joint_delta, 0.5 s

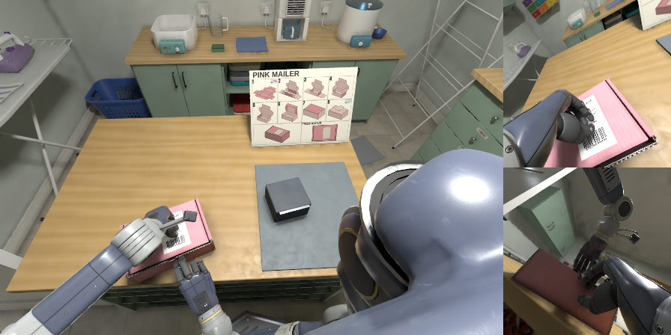R joints 20 -11 -75 51 48 81 -44, 357 23 906, 92 0 -39, 39 0 92, 14, tips 15 32 125, 23 62 125, 6 61 125, -10 40 66, -21 39 59. L joints 32 46 -100 96 16 -67 71, 447 3 944, -6 -11 -99, -99 14 5, 2, tips 15 -38 124, 21 -56 126, 5 -54 124, -12 -56 122, -28 -59 109. Torso joints 738. Base. Head -32 52. Camera 95 -39 1592, 52 -33 -79, -53 -85 0

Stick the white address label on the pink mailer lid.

R500501501501500499500501t500500500i500500500m500504502r500500500l500500500 L521485477518483494508502t500500500i499500500m500496502r500500499 B500500500 E500500
